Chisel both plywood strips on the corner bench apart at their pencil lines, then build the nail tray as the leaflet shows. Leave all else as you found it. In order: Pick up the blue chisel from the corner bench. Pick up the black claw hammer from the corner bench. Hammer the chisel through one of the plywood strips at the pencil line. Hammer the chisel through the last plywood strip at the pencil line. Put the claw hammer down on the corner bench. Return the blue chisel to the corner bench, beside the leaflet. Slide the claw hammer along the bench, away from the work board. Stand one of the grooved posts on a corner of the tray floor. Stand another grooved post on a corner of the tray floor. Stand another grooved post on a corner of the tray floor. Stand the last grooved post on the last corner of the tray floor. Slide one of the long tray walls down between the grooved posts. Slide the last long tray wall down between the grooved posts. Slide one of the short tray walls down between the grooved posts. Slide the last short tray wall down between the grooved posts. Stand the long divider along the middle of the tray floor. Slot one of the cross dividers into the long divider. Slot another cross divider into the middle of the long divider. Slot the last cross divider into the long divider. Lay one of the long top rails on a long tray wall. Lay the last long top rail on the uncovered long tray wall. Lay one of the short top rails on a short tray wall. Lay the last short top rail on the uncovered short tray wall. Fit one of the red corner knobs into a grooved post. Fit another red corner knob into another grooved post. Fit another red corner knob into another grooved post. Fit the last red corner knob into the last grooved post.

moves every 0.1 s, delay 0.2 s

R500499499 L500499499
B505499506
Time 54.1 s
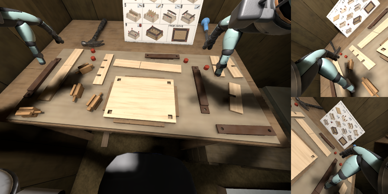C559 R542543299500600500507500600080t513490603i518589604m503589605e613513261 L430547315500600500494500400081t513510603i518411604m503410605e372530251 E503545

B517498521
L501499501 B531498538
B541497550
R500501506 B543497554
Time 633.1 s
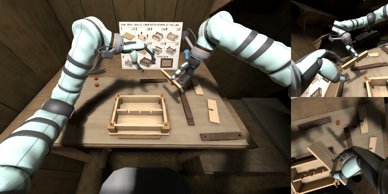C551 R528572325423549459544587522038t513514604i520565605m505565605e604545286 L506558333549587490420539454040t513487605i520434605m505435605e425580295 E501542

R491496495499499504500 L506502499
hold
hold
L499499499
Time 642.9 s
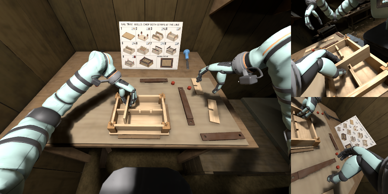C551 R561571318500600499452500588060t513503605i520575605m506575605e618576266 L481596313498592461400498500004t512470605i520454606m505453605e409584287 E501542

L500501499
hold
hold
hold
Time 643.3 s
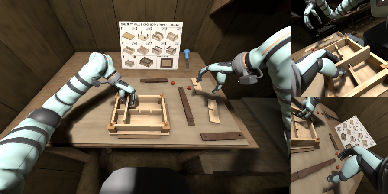C551 R561571318500600499452500588060t513503605i520575605m506575605e618576266 L481597313498592461400498500004t512470605i520454606m505453605e409584287 E501542

L499500499501500500500
L499502500502499499500
L500503500503498499500
L500504499
L499504499
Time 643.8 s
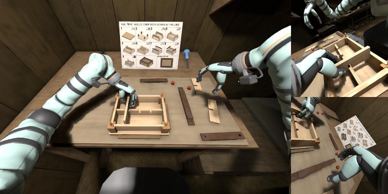C551 R561571318500600499452500588060t513503605i520575605m506575605e618576266 L481598313499593462400499499004t512470605i520454606m505453605e409586286 E501542

L498503500
L499502500
L501501499
L502500498
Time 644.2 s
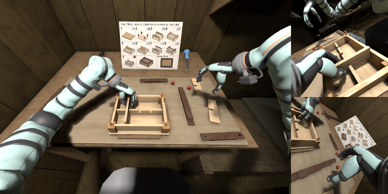C551 R561571318500600499452500588060t513503605i520575605m506575605e618576266 L481600313500593463400499499004t512470605i520454606m505453605e409587285 E501542

L501500498m499509496
L499500498
L497500498
L497501499
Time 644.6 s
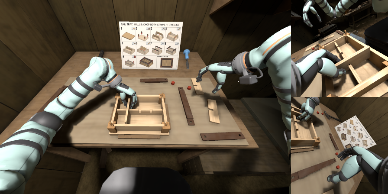C551 R561571318500600499452500588060t513503605i520575605m506575605e618576266 L481601313500593463400499499004t512470605i520454606m505453605e409588285 E501542

L499502500
L501503500
L500503499
L499503499
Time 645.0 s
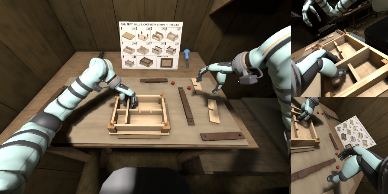C551 R561571318500600499452500588060t513503605i520575605m506575605e618576266 L481602313500593463400499499004t512470605i519454606m505453605e409589285 E501542

L499503499
L500503499
L500503499
L499503499
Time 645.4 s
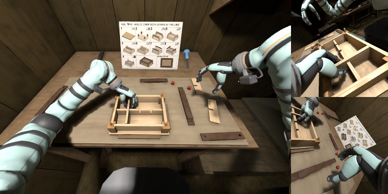C551 R561571318500600499452500588060t513503605i520575605m506575605e618576266 L481604313500593463400499499004t512470605i519454606m505453605e409590284 E501542

L499502499
L500501499
hold
hold
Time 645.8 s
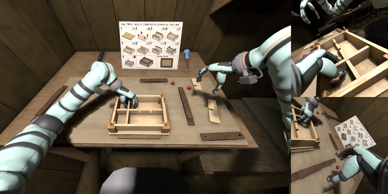C551 R561571318500600500452500588060t513503605i520575605m506575605e618576266 L481605313500593463400499499004t512470605i519454606m505453605e409590284 E501542

hold
L500499499
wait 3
R501500501501502500500 Lt501488496i499507497m500505497
R502501503501506500500 Lt500498500i500501500m500501500
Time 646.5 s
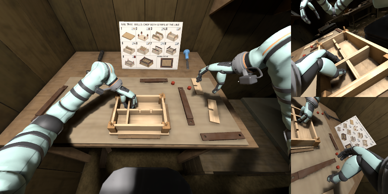C551 R561571318500600499452500588060t513503605i520575605m506575605e618576266 L481605313500593463400499499004t512470605i519454606m505453605e409590284 E501542

R503504506500510500500 Lt500501500i500499500m500499500
R504506509500514500500 L499498499t500501500i500498500m500498500
R505507511500517500500e498501503 L499495499t500501500i500498500m500498500
R505508512500518500500e497501504 L500490499t500502500i500497500m500497500
